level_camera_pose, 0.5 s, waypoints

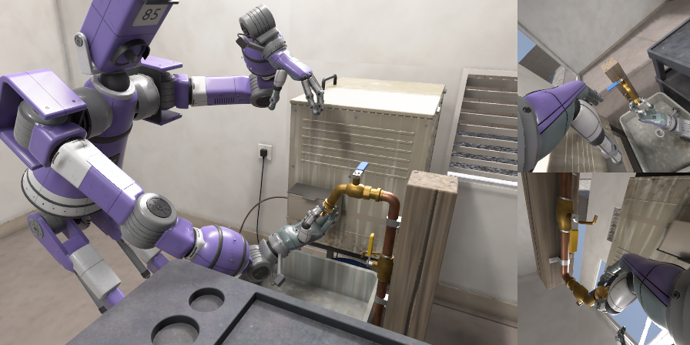R 162 413 796, 38 -90 -20, 79 21 57, 22, tips 14 28 124, 24 64 126, 6 65 125, -10 41 58. L 87 201 928, 3 100 3, -89 1 46, 96, tips 15 12 123, 21 -106 124, 4 -106 125, -13 -107 122. Camera 1296, 0 37 93, 100 -1 0
R541603449538410480579521557022t500500500i500500500m500500500r500500500 L522550482503600503411501546096t500500500i500500500m500500500r500500500

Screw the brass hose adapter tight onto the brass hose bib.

R540604449545413480552507585026t500498500i500502500m500502500r500499501 L522551482502600503411501546096
